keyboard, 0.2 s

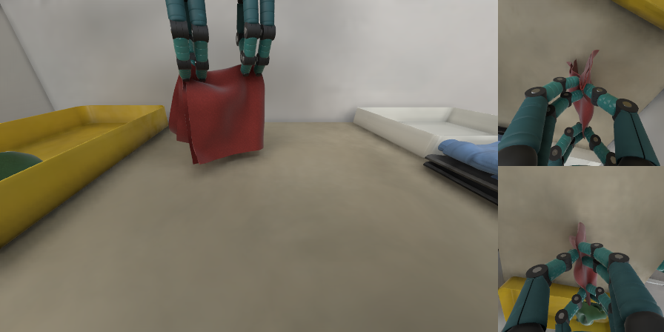R 3 -6 328, 0 100 0, 31 0 -95, 0, tips 0 -11 146, 12 4 146, -12 7 146. L -81 0 289, 0 100 0, -34 0 94, 1, tips 0 12 144, 12 -10 145, -12 -3 146. Base. Head 0 29. Camera 156, 0 48 88, 100 0 0

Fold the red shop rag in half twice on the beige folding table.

L> x1
